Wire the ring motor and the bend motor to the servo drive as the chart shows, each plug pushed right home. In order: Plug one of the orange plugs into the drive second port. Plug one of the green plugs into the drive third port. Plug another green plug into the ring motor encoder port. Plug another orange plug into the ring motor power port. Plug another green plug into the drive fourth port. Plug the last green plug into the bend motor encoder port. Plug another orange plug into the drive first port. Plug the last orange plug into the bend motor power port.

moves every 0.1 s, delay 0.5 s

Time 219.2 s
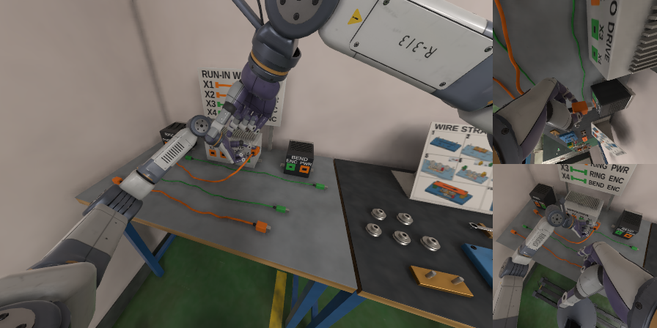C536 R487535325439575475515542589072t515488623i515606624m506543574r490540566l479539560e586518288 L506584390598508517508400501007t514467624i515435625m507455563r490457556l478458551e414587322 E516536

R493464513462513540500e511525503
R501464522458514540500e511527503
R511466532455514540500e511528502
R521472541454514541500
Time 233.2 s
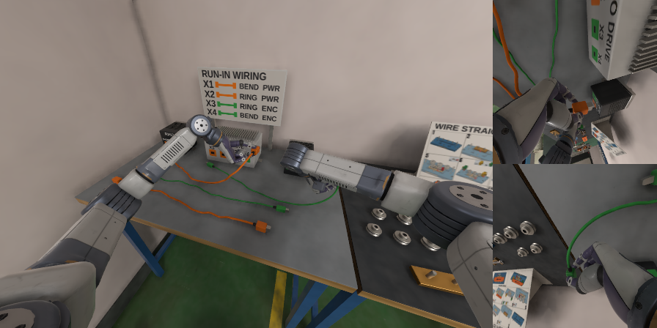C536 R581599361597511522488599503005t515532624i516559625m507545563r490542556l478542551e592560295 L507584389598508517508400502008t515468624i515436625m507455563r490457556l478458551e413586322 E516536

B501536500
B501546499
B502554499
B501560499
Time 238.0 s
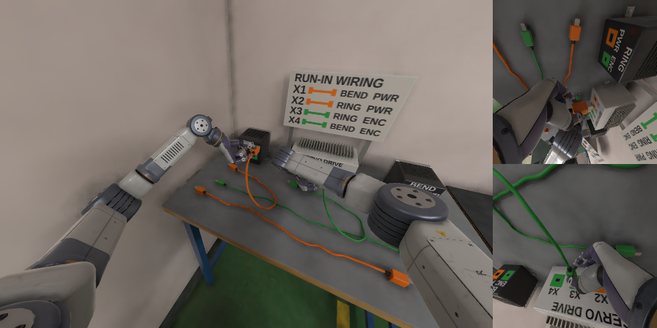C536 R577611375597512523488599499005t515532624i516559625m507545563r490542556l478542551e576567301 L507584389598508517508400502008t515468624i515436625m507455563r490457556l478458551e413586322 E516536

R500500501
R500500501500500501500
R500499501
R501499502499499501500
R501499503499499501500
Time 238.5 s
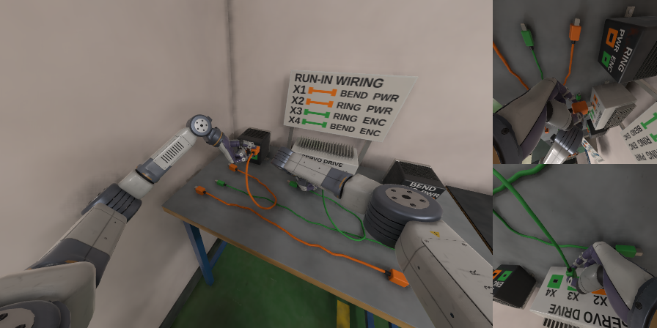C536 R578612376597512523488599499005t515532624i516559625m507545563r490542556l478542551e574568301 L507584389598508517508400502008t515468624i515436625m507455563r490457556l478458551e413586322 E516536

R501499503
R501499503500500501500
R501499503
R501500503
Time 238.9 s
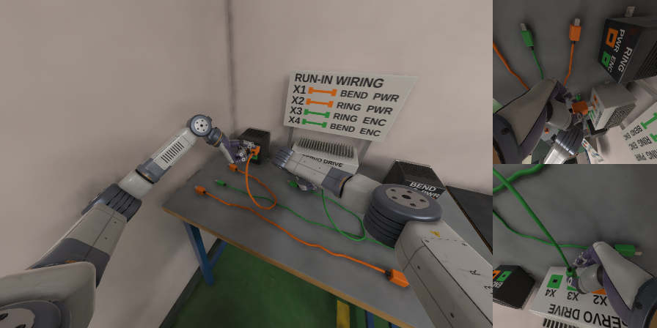C536 R578612377596513523487599499005t515532624i516559625m507545563r490542556l478542551e574567301 L507584389598508517508400502008t515468624i515436625m507455563r490457556l478458551e413586322 E516536

R502500503
R502500504
R502500504
R501500504
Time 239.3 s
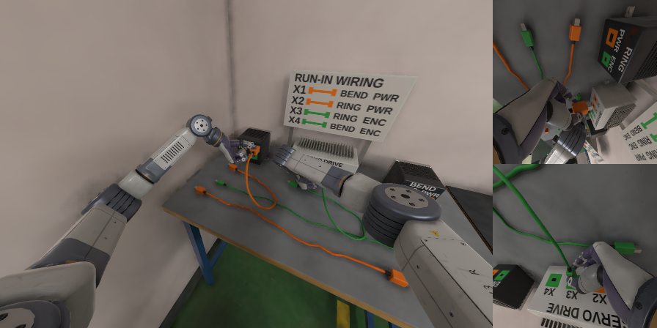C536 R578612378596514524486599498005t515532624i516559625m507545563r490542556l478542551e573567301 L507584389598508517508400502008t515468624i515436625m507455563r490457556l478458551e413586322 E516536

R502500504t503522492i503480492r500501500
Rt503526490i504476490
R500501500t503529487i504473487
Rt503529488
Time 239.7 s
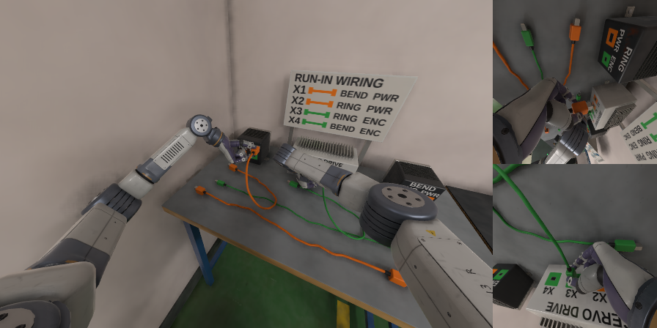C536 R579612379596514524486599498005t516532624i516559625m507545563r490542556l478542551e572567302 L507584389598508517508400502008t515468624i515436625m507455563r490457556l478458551e413586322 E516536

hold
hold
hold
hold
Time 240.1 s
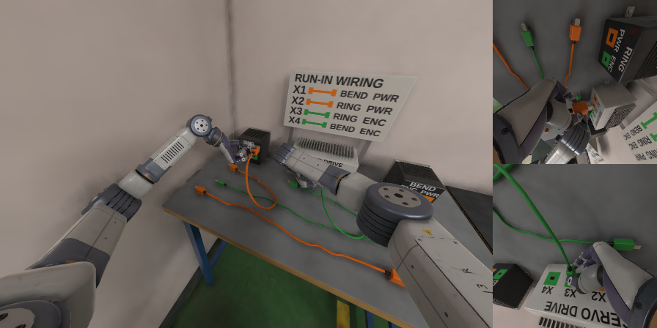C536 R579612380596514524486599498005t516532624i516559625m507545563r490543556l478542551e571567302 L507584389598508517508400502008t515468624i515436625m507455563r490457556l478458551e414586323 E516536

R501500500t502520493i502480492m500501499r500501499
R502500500t502517494i502483493
R503500501i503483494
Rt503521492i504479491m500500501
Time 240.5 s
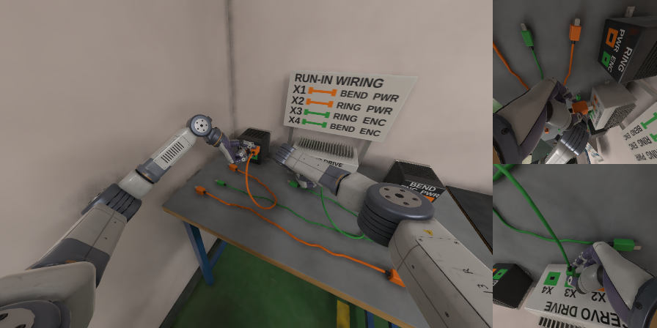C536 R579612380596514524486599499004t516533624i517559626m507545563r490543556l478542551e571567302 L507584389598508517508400502008t515468624i515436625m507455563r490457556l478458551e414586322 E516536

Rt503525490i505475489
R503500502t503528488i505472486
R503500503t503531486i506469484
R503501504t504534483i507466481
R503501504t504536482i507464480
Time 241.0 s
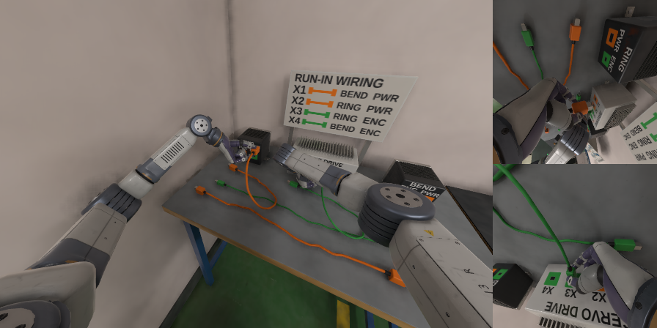C536 R579612380596514524486599498005t516532624i516560625m507546562r490544555l478542550e571567302 L507584389598508517508400502008t515468624i515436625m507455563r490457556l478458551e414586322 E516536

R503500504
R504500504
R504501505
R504501505
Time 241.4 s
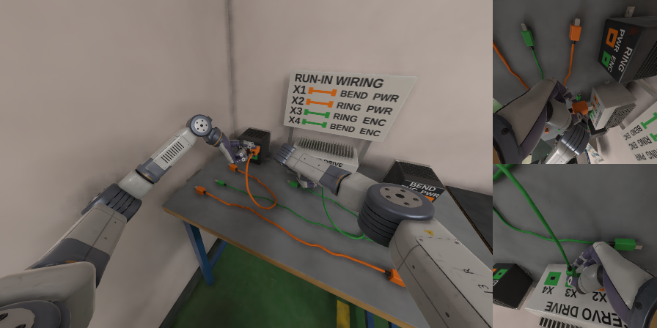C536 R579612380596514524486599498005t516533624i516559625m507546563r490544555l478542550e571567302 L507584389598508517508400502008t515468624i515436625m507455563r490457556l478458551e414586323 E516536

R504501505
R505501506
R506501507
hold
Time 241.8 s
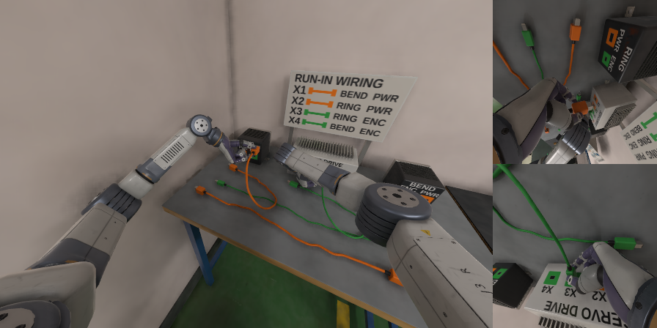C536 R580612381596514523486599498004t516533624i516559625m507546563r490544555l478542550e570567302 L507584389598508517508400501008t515468624i515436625m507455563r490457556l478458551e414586323 E516536

hold
Rt502535483
hold
hold
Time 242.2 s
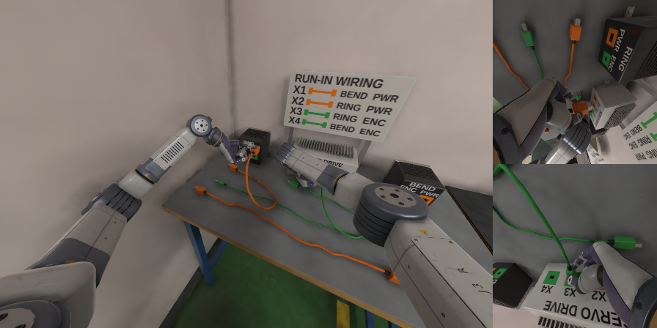C536 R580612382596514523486599498004t517534624i517559625m507546563r490544555l478542550e569568303 L507584390598508517508400501008t515468624i515436625m507455563r490457556l478458551e414586323 E516536

hold
hold
R506501506
R507500506
R507500507
R508500507
R508500508
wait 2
R506500507
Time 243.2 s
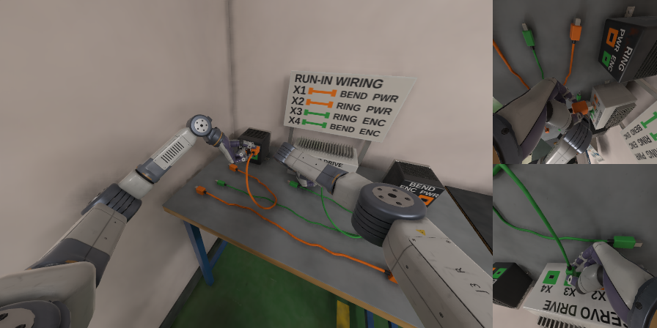C536 R580612382596514523486599498004t517534624i517560625m507546563r490544555l478542550e568568303 L507584390598508517508400501008t515468624i515436625m507455563r490457556l478458551e414586323 E516536

hold
hold
R506500508
hold
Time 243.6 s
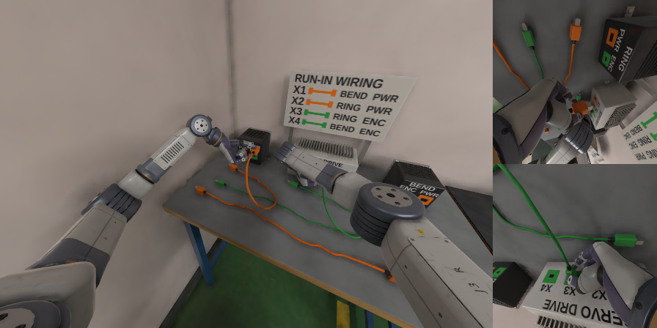C536 R580612383596514523486599498004t517534624i517559625m507546563r490544555l478542550e568568303 L507584390598508517508400501008t515468624i515436625m507455563r490457556l478458551e414586323 E516536

hold
hold
hold
hold
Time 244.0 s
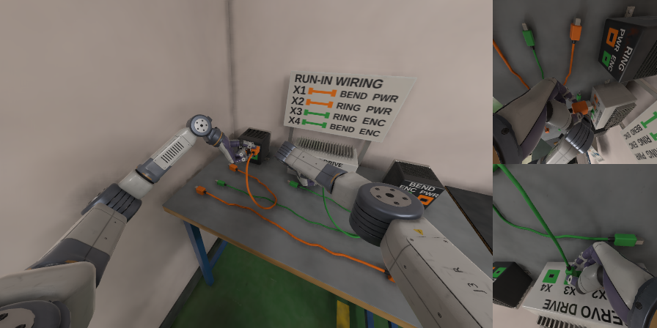C536 R580612383596515523486599498004t517534624i517559625m507546563r490544555l478542550e567568303 L507584390598508517508400501008t515468624i515436625m507455563r490457556l478458551e414586323 E516536

hold
R505500506
R504500504
R503501503
R503501501
R502501500
R501500500
R501500499
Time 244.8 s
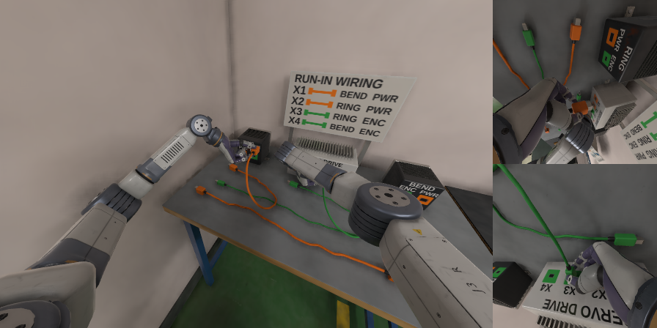C536 R581612383596514523486599498004t518534624i517559625m507546563r490544555l478542550e567568303 L507584390598508517508400501008t515468624i515436625m507455563r490457556l478458551e414586323 E516536

Rt504535482
R500501499t504533485i506466482
Rt504525490i505473488m500500499
Rt502517494i503481492
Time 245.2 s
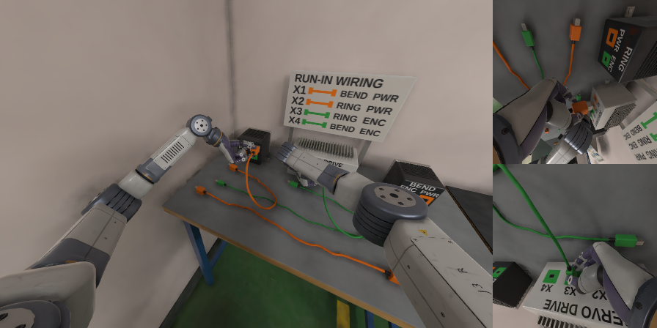C536 R580612382596514524486599498004t516533624i516559625m507546563r490544555l478542550e569568303 L507584389598508517508400501008t515468624i515436625m507455563r490457556l478458551e414586323 E516536

Rt503520492i504479491
Rt504525490i505475489
R501500499t504529488i504472487
Rt504532486i504469484m500500501
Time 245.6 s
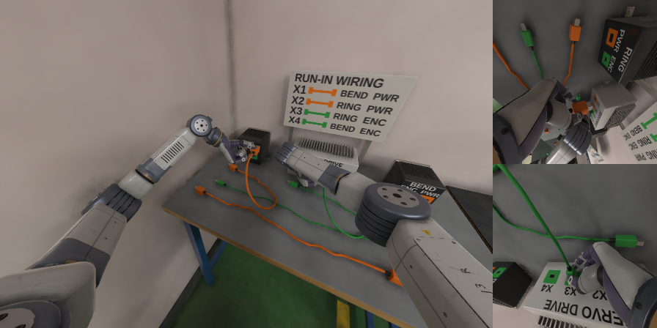C536 R580612381596514524486599498005t516533624i516559625m507546563r490544555l478542550e570567302 L507584389598508517508400502008t515468624i515436625m507455563r490457556l478458551e413586322 E516536

Rt505531487i506470485
Rt505532486i506469484
Rt506535483i507466481
Rt506536482i508465480
R500500499
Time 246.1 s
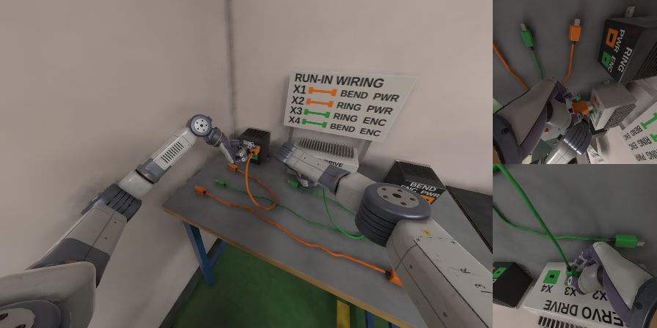C536 R580612381596514524486599498005t516533624i516559625m507546562r490544555l478542550e570567302 L507584389598508517508400502008t515468624i515436625m507455563r490457556l478458551e414586322 E516536

R499500499
Lt505464482
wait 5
Rt503520493i503481492
R500500500t499500500i500499500
Rt500498500i500502500
Rt500496500i499504500
Rt501491500i500509500m500500502r500499502l500499501
Rt500491500i500510500m500498506r500498506l501498505
Rt500495500i500506500m500499504r500498504l500499504
Rm499499508r500498506l501498504
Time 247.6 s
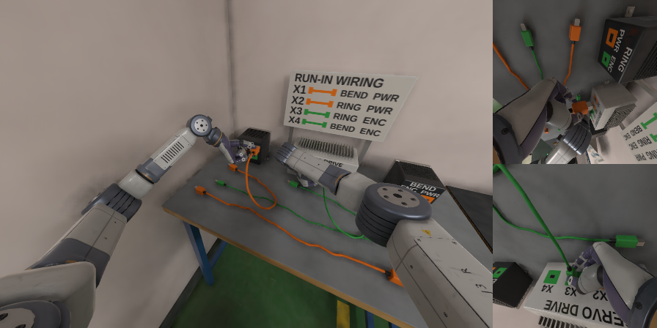C536 R580612381596514524486599498006t515532624i515560626m507546563r490544555l478542550e570567302 L507584389598508517508400502008t515468624i515436625m507455563r490457556l478458551e413586322 E516536

Rr500499505l500499504
R497500500r500499505l501499504
R491500500m500500502r500500502
R485499499r500500501l500500502
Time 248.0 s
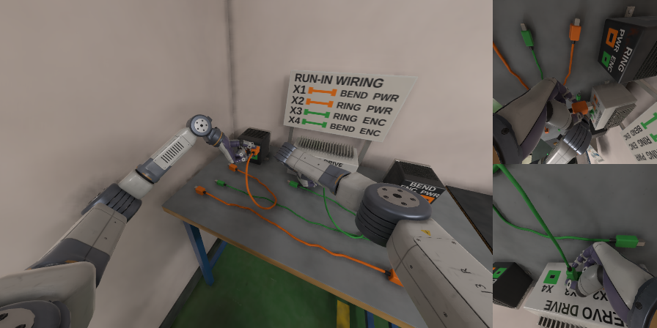C536 R580612381596514524486599498018t516524624i515569626m507545565r490542558l478541552e570567302 L507584389598508517508400502008t515468624i515436625m507455563r490457556l478458551e413586322 E516536

R481497499m500500501r500500501
R479494497501501501500m500500501
R478490496502503502500
R477484495503506504500
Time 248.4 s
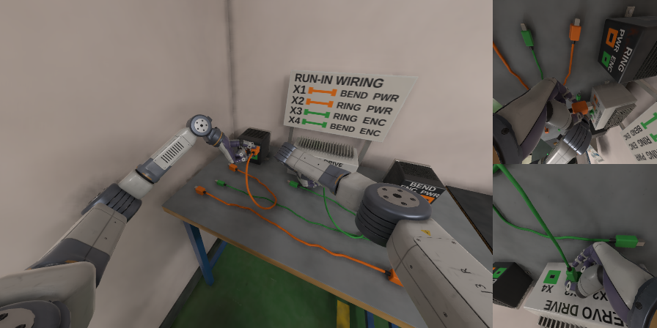C536 R580612381596514524486599498020t515523624i515571626m506544573r490540565l479539558e570567302 L507584389598508517508400502008t515468624i515436625m507455563r490457556l478458551e413586322 E516536

R478475495504508506500
R480473496506509508500
R485479497507511509500
R489486498507512509500
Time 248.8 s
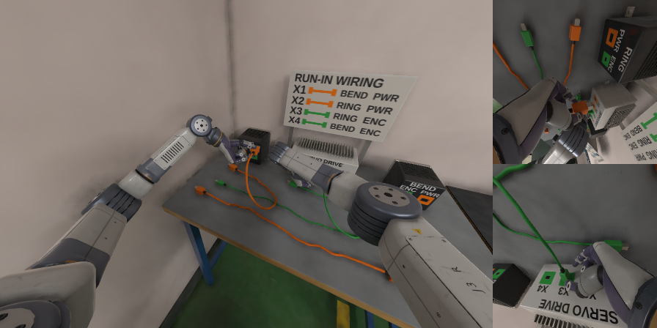C536 R573611381596514523485599499020t515523624i515571626m506543574r490540566l478539560e566567303 L507584389598508517508400502008t515468624i515436625m507455563r490457556l478458551e414586322 E516536

R492490500508512509500
R494492500508513510500
R495493500508513510500
R496494499508513510500e504491500
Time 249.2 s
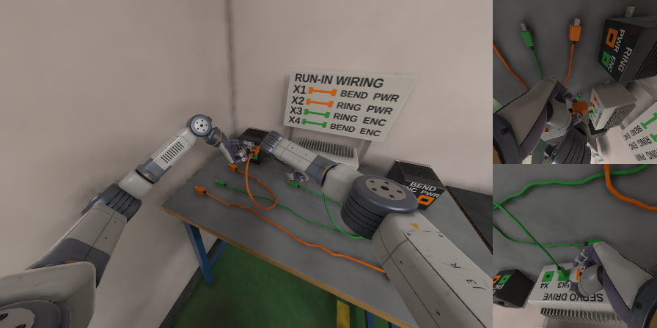C536 R564602379597521515478597506020t515523624i515571626m506543574r490540566l478539560e562563303 L507584389598508517508400502008t515468624i515436625m507455563r490457556l478458551e414586322 E516536

R496495500508512510500
R497495500508512510500e508490500 Le500499501
R497495500508512510500
R498494500508513510500e511490499
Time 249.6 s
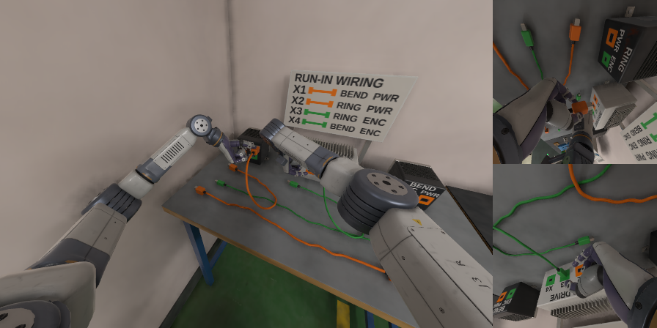C536 R560598378594533501468592521020t515523624i515571626m506543574r490540566l478539560e560560304 L507584389598508517508400502008t515468624i515436625m507455563r490457556l478458551e413586322 E516536

R499496500508513510500
R499496499508513510500e515492498
R499497499508512510500
R499496500508512510500e517493497
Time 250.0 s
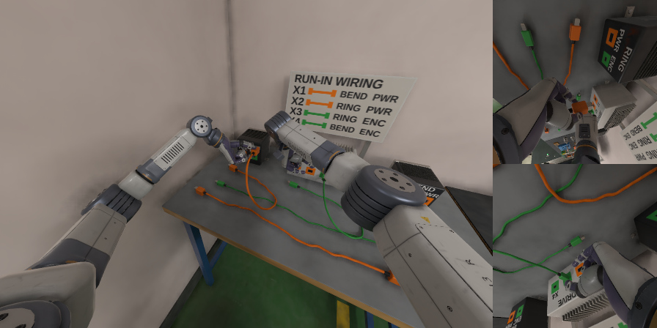C536 R558597377588546490460584538020t515523624i515571626m506543574r490540566l478539560e562557304 L507585389598508517508400502008t515468624i515436625m507455563r490457556l478458551e413586322 E516536

R499496500508512510500
R500497500507513510500
R500498500507513510500
R500498500508513510500
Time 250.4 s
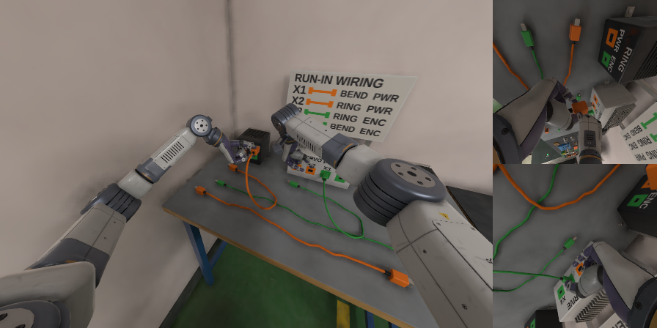C536 R557595377578560481458573554020t515523624i515571626m506543574r490540566l478539560e567553303 L507584389598508517508400502008t515468624i515436625m507455563r490457556l478458551e413586322 E516536

R500498500508512510500
R500499500508512510500
R500499500508513510500
R500499500508513510500
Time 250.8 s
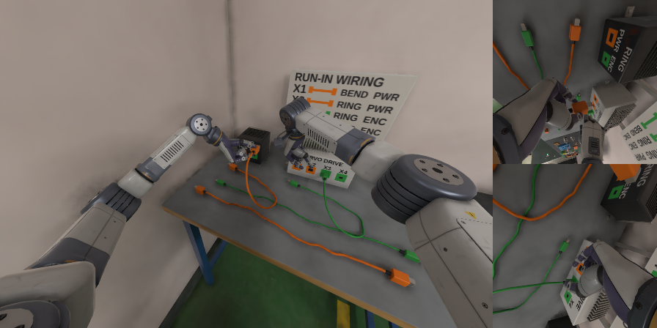C536 R556593376565572476459560569020t515523624i515571626m506543574r490540566l478539560e573551302 L507583389598508517508400502008t515468624i515436625m507455563r490457556l478458551e413586323 E516536

R500499501508513510500
R500500501508512510500
R499501501508512510500
R499502501508512510500
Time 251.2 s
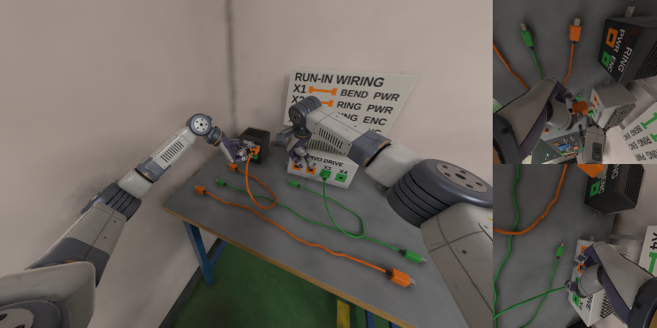C536 R555593376549583474465546581020t515523624i515571626m506543574r490540566l478539560e581552300 L507583389598508517508400502008t515468624i515436625m507455563r490457556l478458551e413586323 E516536

R500502501508513510500
R500501501508513510500
R500502500508512510500
R500503501508512510500
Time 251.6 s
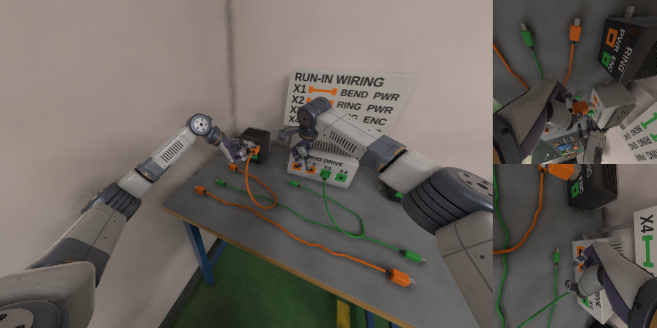C536 R555593377533592477475532591020t515523624i515571626m506543574r490540566l478539560e588555297 L507583389598508517508400502008t515468624i515436625m507455563r490457556l478458551e413586322 E516536

R500504501508513511500
R499505501508513510500
R500505500508512510500
R499505500508512510500
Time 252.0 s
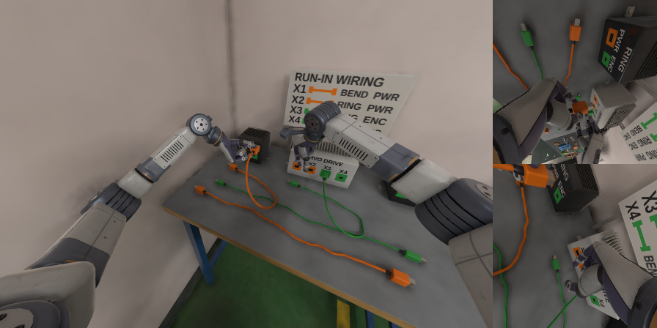C536 R554594377516597483488519598020t515523624i515571626m506543574r490540566l478539560e594559295 L507583389598508517508400502008t515468624i515436625m507455563r490457556l478458551e413586322 E516536

R500505500507512510500
R500506500507512510500
R501507500508512510500
R501508499508513510500
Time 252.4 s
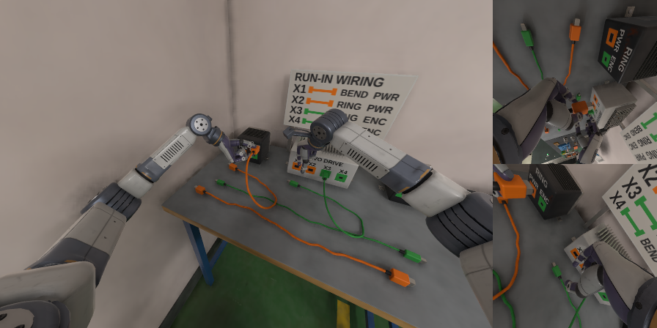C536 R553595378499600493504507600020t515523624i515571626m506543574r490540566l478539560e600564291 L507583389598508517508400502008t515468624i515436625m507455563r490457556l478458551e413586322 E516536

R501508499508512510500
R500508499507511509500
R501508500507511508500
R501509500506510508500
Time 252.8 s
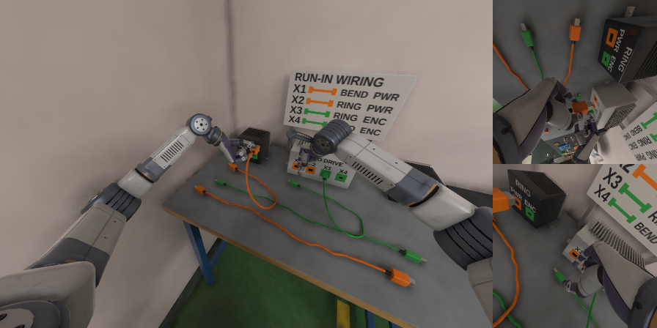C536 R552597379485599505521498598020t515523624i515571626m506543574r490540566l478539560e604570288 L507583389598508517508400502008t515468624i515436625m507455563r490457556l478458551e413586322 E516536

R501512500506509508500
R501514501505508507500
R502515501505508506500
R501515502504507505500
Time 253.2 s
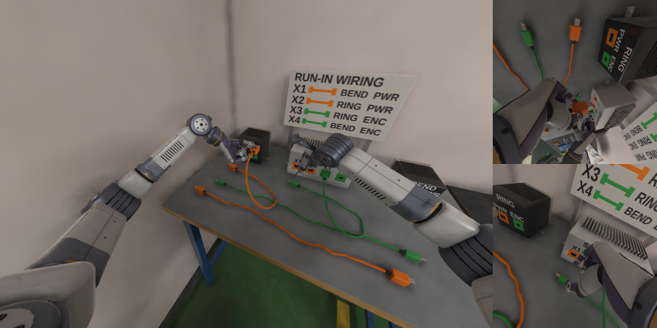C536 R552600379474595520538491592020t515523624i515571626m506543574r490540566l478539560e607577284 L507583389598508517508400502008t515468624i515436625m507455563r490457556l478458551e413586323 E516536

R501515501504506504500
R500513501503505504500
R500510500503504503500
R500507500502503502500
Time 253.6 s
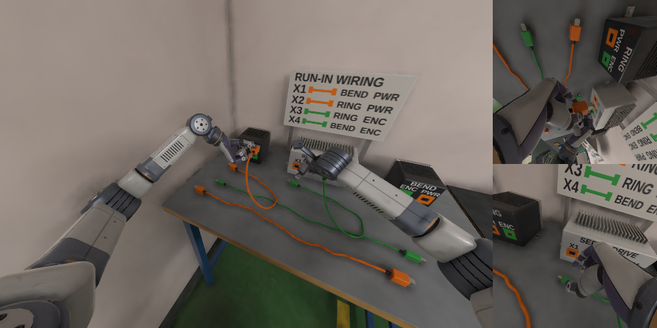C536 R552605380467589531551489585020t515523624i515571626m506543574r490540566l478539560e608583281 L507583389598508517508400502008t515468624i515436625m507455563r490457556l478458551e413586323 E516536

hold
hold
hold
R500502501
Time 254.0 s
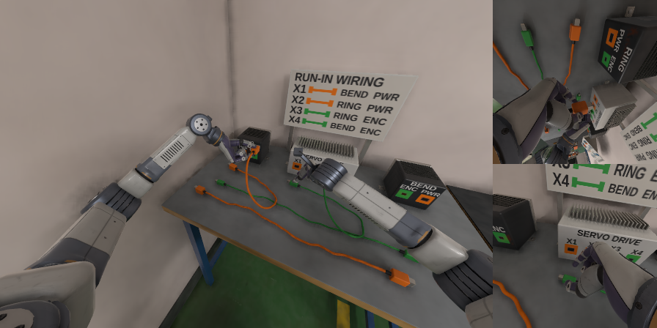C536 R553610380465585539559488580020t515523624i515571626m506543574r490540566l478539560e607589278 L507583389598508517508400502008t515468624i515436625m507455563r490457556l478458551e413586322 E516536

R500504501
R500506501t500501501i500499500
R501506500t500503500i500495499l501500499
R501506500t500501500i500499500l501500500
R501506500
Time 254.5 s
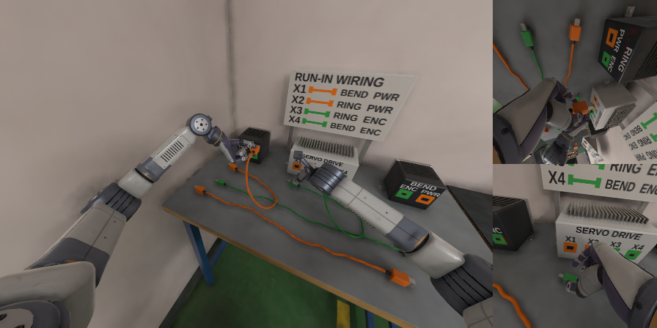C536 R553612380464584541561488578020t515523624i515571626m506543574r490540566l478539560e607591278 L507583389598508517508400502008t515468624i515436625m507455563r490457556l478458551e413586322 E516536

R500506500
R500506500
R500506501
R500506501
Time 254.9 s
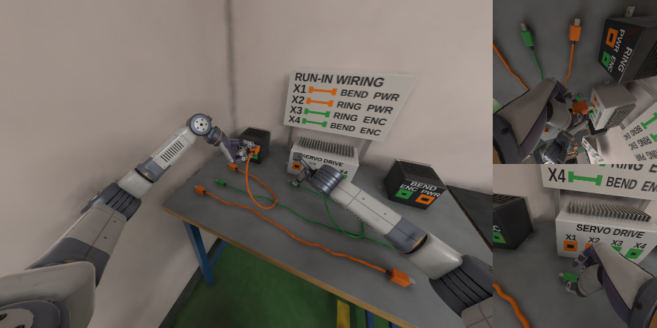C536 R553614381464584541561488578018t515524625i515570625m506543574r490540566l479539560e607592277 L507583389598508517508400502008t515468624i515436625m507455563r490457556l478458551e413586322 E516536

R499506500e500499499
R500506500
R501505500
R500504500
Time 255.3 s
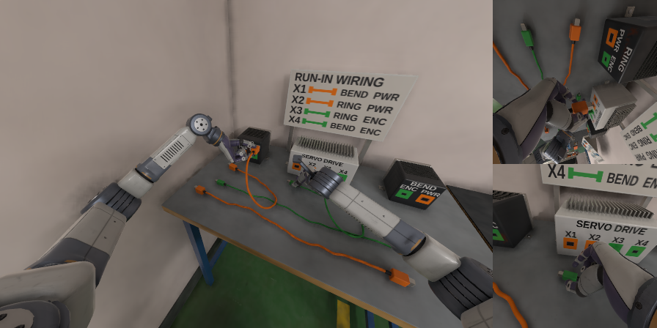C536 R553616381464584541561488578018t515524624i515570626m506543574r490540566l479539560e606593277 L507583389598508517508400502008t515468624i515436625m507455563r490457556l478458551e413586322 E516536

hold
Rt499499500
hold
Rt498500501i499498500
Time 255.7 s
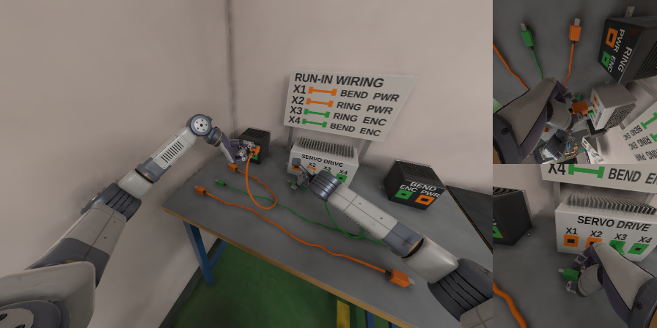C536 R553619381464584541561488578018t515524624i515570626m506543574r490540566l479539560e606594276 L507584389598508517508400502008t515468624i515436625m507455563r490457556l478458551e413586322 E516536

Rt499503501i500494500
Rt499504500
R500503501499500500500t499506500i500493500
Rt499506500i500494500
Ri501494500
R500502500t498506500i501493500
Rt499510497i502490497m500500499r500500499
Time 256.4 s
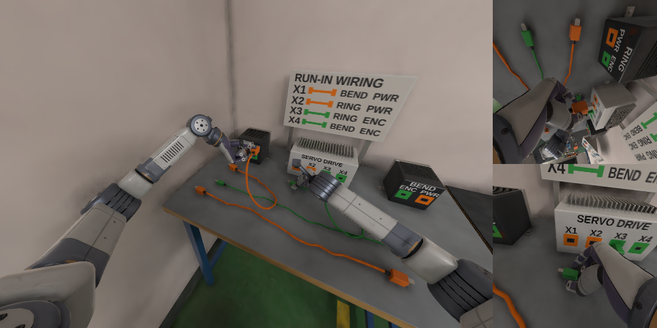C536 R553620381464584541561488578016t516525625i515568626m506543574r490540566l479539560e606594277 L507584389598508517508400502008t515468624i515436625m507455563r490457556l478458551e413586323 E516536

Rt501524490i504476489m500500497r500500497l500500498
Rt503536482i507465480l500500497
Rt503538481i506464479m500500497r500500497
Rt504538481m500500497r500500497l501500497
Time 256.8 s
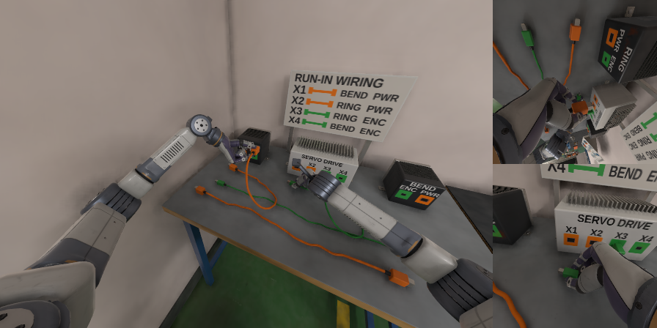C536 R553620381464584541561489578007t517530625i515561626m506543574r490540566l479539560e606594277 L507584389598508517508400502008t515468624i515436625m507455563r490457556l478458551e413586323 E516536

Ri507464479m500500497r500500497
Rm500500497r500500497l501501498
Rm500500497r500500497l500500498
hold
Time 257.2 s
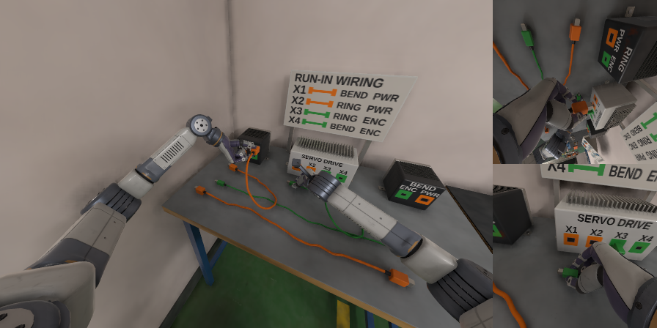C536 R553620381464584541561489578004t517532624i518558626m506543572r490540564l479539558e606594277 L507584389598508517508400502008t515468624i515436625m507455563r490457556l478458551e413586322 E516536

R500500500m500500497r500501498l500500498
R501495498
R501489497
R501482496t502531487i506471485m500501498r499501498l500501499
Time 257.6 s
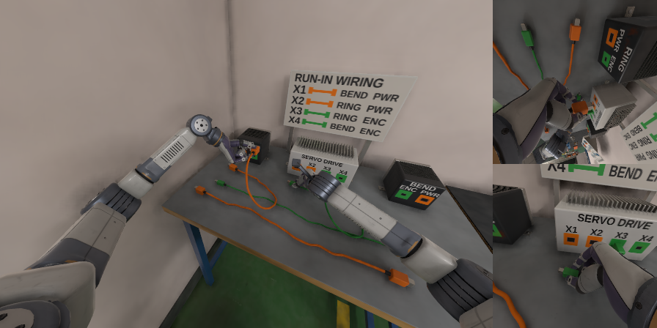C536 R553620381464584541561488578004t517532624i516558625m506544568r490540560l480539555e606594277 L507584389598508517508400502008t515468624i515436625m507455563r490457556l478458551e413586322 E516536

R502478494t501523492i504478491m500501497
R502476493t500519494i503482493l500501499
R502476493500500501500t501519494r500501499l500501499
R501478493499501503500r500502499
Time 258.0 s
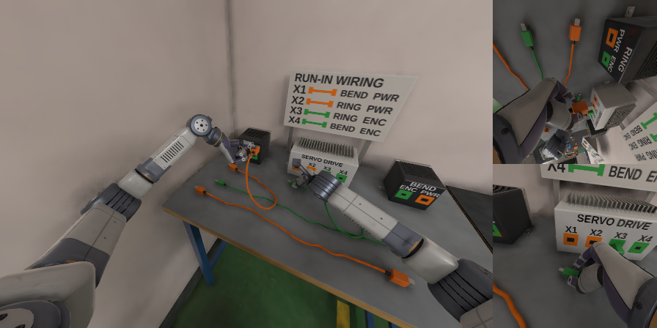C536 R553619380464584540561489578004t517532624i516558625m506544565r490541558l479539552e606594276 L507584389598508517508400502008t515468624i515436625m507455563r490457556l478458551e413586322 E516536

R502480492499503505500e506491499
R503483491498506508500
R505485490497507511500
R505487491496508513500
